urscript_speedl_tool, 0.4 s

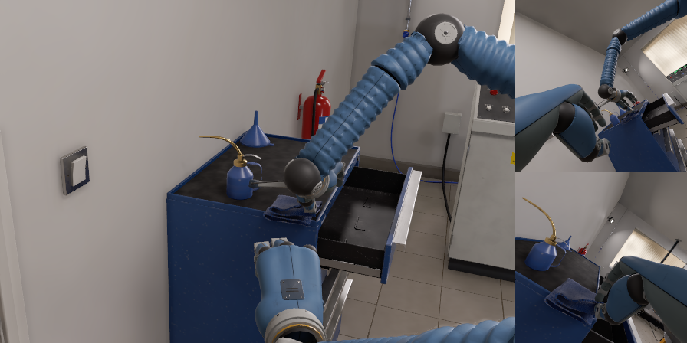R 175 637 1375, 16 88 44, 29 -47 83, 37, tips 27 64 196, 37 89 196, 7 164 199, -22 164 194. L 80 593 898, -7 64 77, 6 77 -63, 35, tips 26 -45 198, 37 -105 200, 7 -105 199, -22 -106 194. Camera 840, 1 37 93, 100 -4 0

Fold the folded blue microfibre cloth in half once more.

speedl(in_tool([-0.006, -0.023, -0.014, 0.00, 0.00, 0.00]), a=5) # right
rq_move(219) # right
set_thumb([0.000, 0.000, 0.000]) # right
set_index([0.000, 0.000, 0.000]) # right
set_middle([0.000, 0.000, 0.000]) # right
set_ring([0.000, 0.000, 0.000]) # right
speedl(in_tool([0.000, 0.000, 0.000, 0.00, 0.00, 0.00]), a=5) # left
rq_move(198) # left
set_thumb([0.000, 0.000, 0.000]) # left
set_index([0.000, 0.000, 0.000]) # left
set_middle([0.000, 0.000, 0.000]) # left
set_ring([0.000, 0.000, 0.000]) # left
